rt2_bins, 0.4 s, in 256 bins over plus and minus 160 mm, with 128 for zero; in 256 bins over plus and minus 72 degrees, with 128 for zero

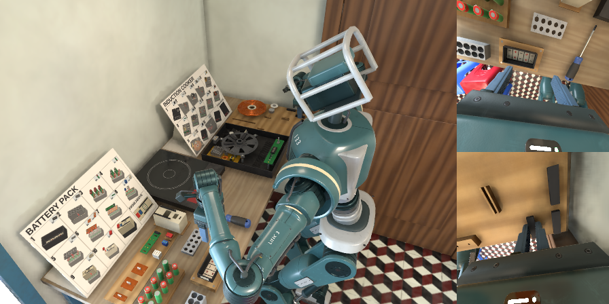R 268 -638 818, -9 0 -100, 0 -100 0, 13. L 312 313 970, 0 -1 -100, 1 -100 1, 80. Base. Camera -57 912 1856, 34 -69 -64, -91 -41 -4

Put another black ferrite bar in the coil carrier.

0 133 131 168 128 128 130 254 128 128 128 128 128 128 70 128 128 128
